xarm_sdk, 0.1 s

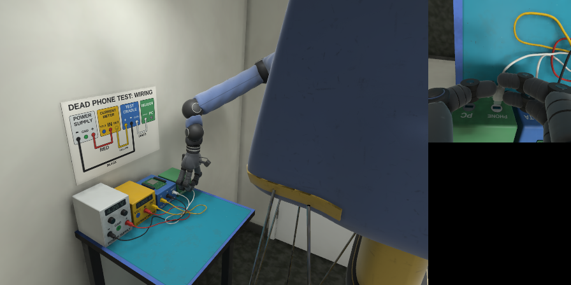R 604 -173 48, 4 10 -99, -11 99 9, 4, tips 0 -16 159, 15 6 158, -15 16 161. Camera -67 614 660, 53 -77 -35, -82 -57 1
arm.set_servo_cartesian([603.8, -172.8, 47.6, 174.7, 3.0, -173.8])
arm.set_gripper_position(22)
arm.move_thumb(0.0, -15.7, 159.3)
arm.move_index(15.2, 5.9, 158.0)
arm.move_middle(-15.2, 15.7, 161.4)

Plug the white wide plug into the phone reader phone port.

arm.set_servo_cartesian([605.9, -172.2, 48.2, 175.6, 3.5, -173.7])
arm.set_gripper_position(0)
arm.move_thumb(0.0, -10.5, 156.6)
arm.move_index(15.2, 5.8, 158.1)
arm.move_middle(-15.2, 5.9, 155.7)
